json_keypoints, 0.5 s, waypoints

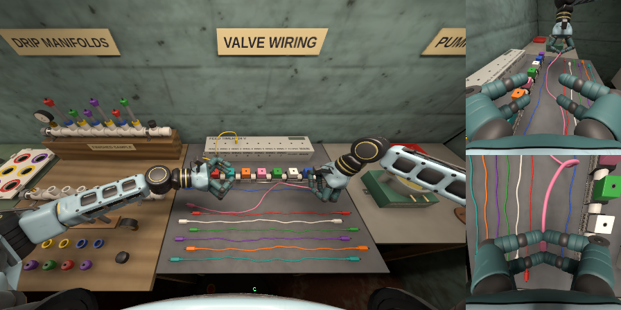R 394 -284 95, -5 31 -95, 100 8 -3, 0, tips 19 -7 107, 19 7 107, -19 4 107, -19 -4 107. L 416 -3 167, 20 -96 -18, -98 -20 0, 38, tips 19 27 112, 19 -27 112, -19 -27 112, -19 28 112. Base. Head 0 49. Camera 131 -1 592, 66 0 -75, 0 -100 0
{"right": {"points": [400.2, -320.8, 208.7, 384.0, -284.5, 95.1, 403.9, -282.8, 94.6], "thumb": [18.5, -7.1, 106.9], "index": [18.6, 6.5, 107.0], "middle": [-18.6, 4.5, 107.2], "ring": [-18.6, -4.2, 107.3]}, "left": {"points": [391.7, 112.9, 189.3, 387.4, -8.6, 167.5, 444.1, 3.3, 167.4], "thumb": [18.6, 27.1, 111.7], "index": [18.6, -27.0, 111.7], "middle": [-18.6, -27.3, 111.5], "ring": [-18.6, 27.6, 111.9]}, "base": [0.0, 0.0, 0.000], "head": [-0.001, 0.850]}

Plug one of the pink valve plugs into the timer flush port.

{"right": {"points": [416.4, -267.3, 207.9, 392.8, -181.9, 126.2, 412.9, -179.0, 126.0], "thumb": [18.5, 7.8, 91.9], "index": [18.6, -14.4, 82.1], "middle": [-18.6, -17.4, 82.2], "ring": [-18.6, 17.6, 81.3]}, "left": {"points": [386.4, 71.8, 163.7, 382.2, -51.6, 163.0, 438.9, -39.9, 162.8], "thumb": [18.6, 27.2, 111.7], "index": [18.6, -27.3, 111.8], "middle": [-18.6, -27.9, 111.6], "ring": [-18.6, 28.0, 112.0]}, "base": [0.0, -0.1, 0.000]}
